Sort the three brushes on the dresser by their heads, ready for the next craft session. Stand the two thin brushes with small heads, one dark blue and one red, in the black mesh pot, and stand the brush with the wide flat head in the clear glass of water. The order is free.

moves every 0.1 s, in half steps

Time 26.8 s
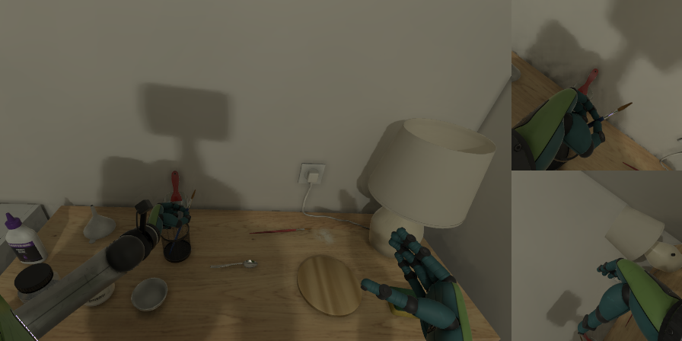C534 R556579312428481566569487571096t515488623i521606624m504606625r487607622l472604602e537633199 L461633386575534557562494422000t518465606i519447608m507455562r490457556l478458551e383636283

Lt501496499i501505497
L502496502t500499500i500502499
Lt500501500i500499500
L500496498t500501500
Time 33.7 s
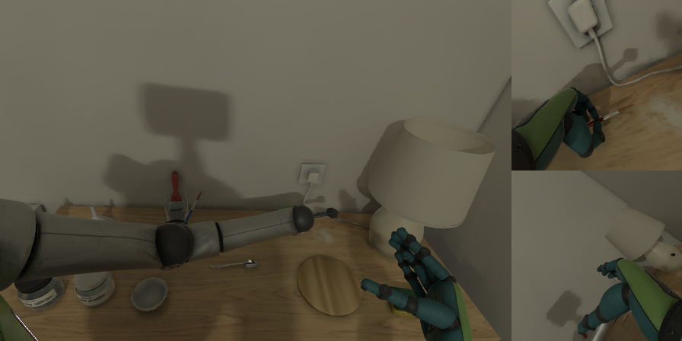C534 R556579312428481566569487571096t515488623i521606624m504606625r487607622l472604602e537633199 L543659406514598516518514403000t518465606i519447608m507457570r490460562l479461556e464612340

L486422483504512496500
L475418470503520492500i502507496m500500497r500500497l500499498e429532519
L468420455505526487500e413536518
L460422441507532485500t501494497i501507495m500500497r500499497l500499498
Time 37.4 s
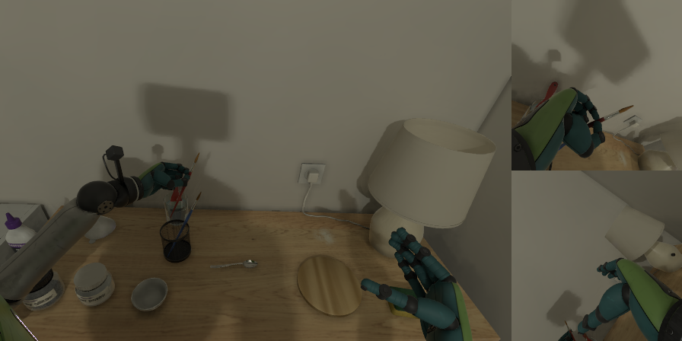C534 R556579312428481566569487571096t515488623i521606624m504606625r487607622l472604602e537633199 L465605390595519523525490404000t518465606i519447609m507456566r490459559l479459554e378634298

L504548496496492496500e520512458
L493558495
L489562493
L489558493
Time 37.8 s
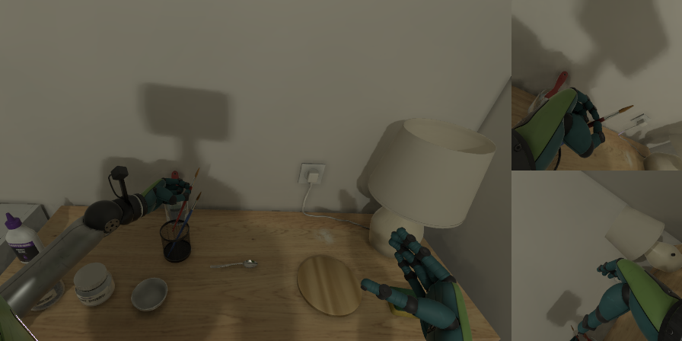C534 R556579312428481566569487571096t515488623i521606624m504606625r487607622l472604602e537633199 L464615389595518526529488405000t518465606i519447609m507456566r490459559l479459554e379635289

L489552493
L487548495
L489540495
L494530497
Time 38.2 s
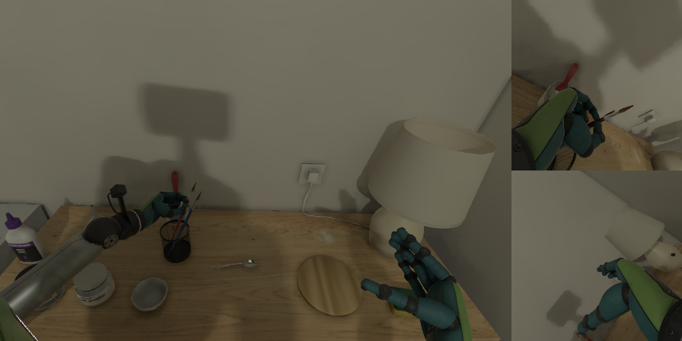C534 R556579312428481566569487571096t515488623i521606624m504606625r487607622l472604602e537633199 L462627387595518526529488405000t518465606i519447609m507456566r490459559l479459554e376633284

L498518498
hold
L500500500
hold
Lt500498499i500503498m500500501
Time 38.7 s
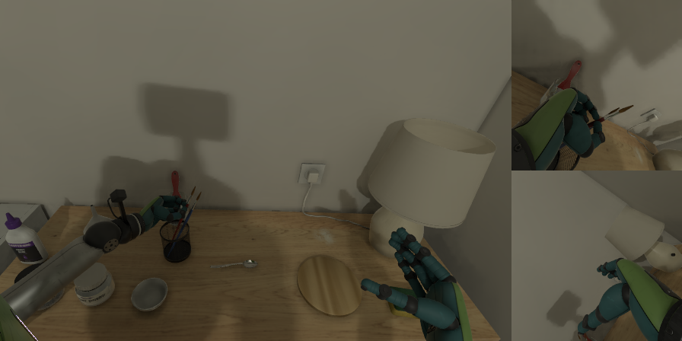C534 R556579312428481566569487571096t515488623i521606624m504606625r487607622l472604602e537633199 L461629387595518526529488405000t518465606i519447609m507456566r490459559l479459554e376633283

Lt500499500i500501499m500500501
L500498500t500501500i500499500m500500499
Lt500502500i500499500m500500499
L498496500t500502500i500498500
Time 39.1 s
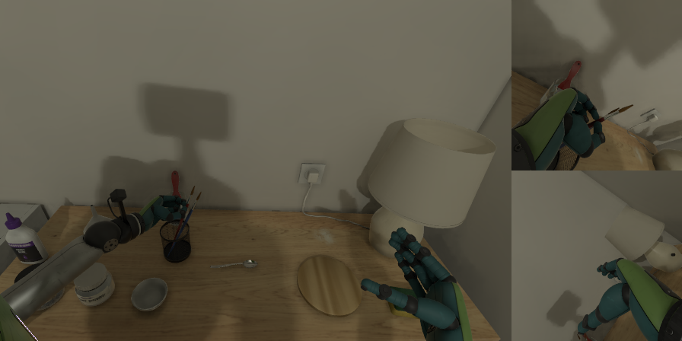C534 R556579312428481566569487571096t515488623i521606624m504606625r487607622l472604602e537633199 L461629387595518526529488405000t518466606i519446609m507456566r490459559l479459554e376633283

L492492499t500504500i500495500m500500502r500500501l500500501
L484490496t500508500i499489499m500501505r500500502l500502502
L471484491t499511500i498485499m499500506l500501504
L459476488t498512501i498485499m499500505r500500502l500501504
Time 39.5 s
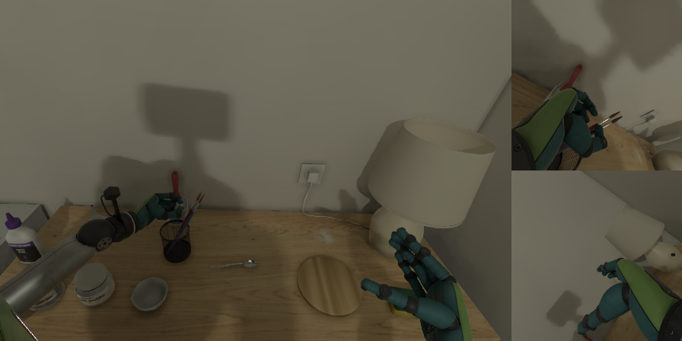C534 R556579312428481566569487571096t515488623i521606624m504606625r487607622l472604602e537633199 L457627386595518526529488405013t517474606i518436608m507457570r490459561l479460556e372631282

L448466485t499508501m500500503r500500502
L440460482t500503500i499495500m500500502
L434456482t500500499r500500502l500500501e426436483
L432456484m500500501e424426485
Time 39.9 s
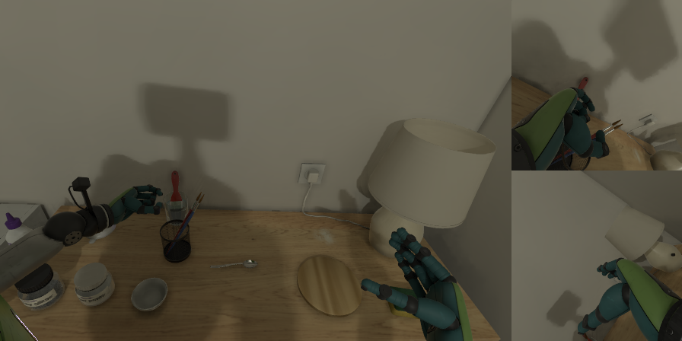C534 R556579312428481566569487571096t515488623i521606624m504606625r487607622l472604602e537633199 L444618382595518526529488405025t517481607i516426607m506456573r490459563l478461559e358620279

L442462485r500500502e438430484
L455470488
L473484494r500501501
L492496499r500501501
